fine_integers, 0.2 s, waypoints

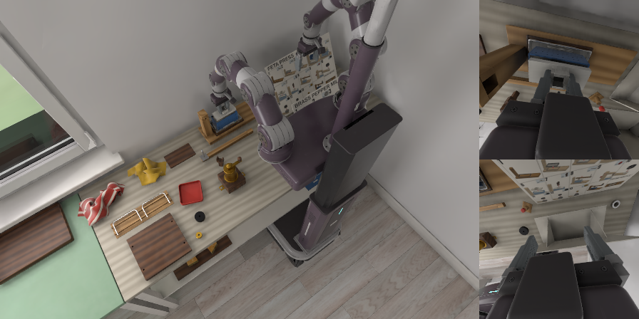R 352 -219 350, 0 0 -100, 0 -100 0, 94. L 520 157 138, 0 0 -100, -1 -100 0, 32. Base. Camera -404 583 1345, 45 -23 -86, -56 -82 -7
35160,-21910,34993,-31412,-2,32,9400,52002,15672,13818,31403,-184,3,3233,0,0,0

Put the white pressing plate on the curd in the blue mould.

35128,-21892,35007,-31416,-11,14,9400,52063,16115,13218,31853,-190,-1923,2042,-4,98,1
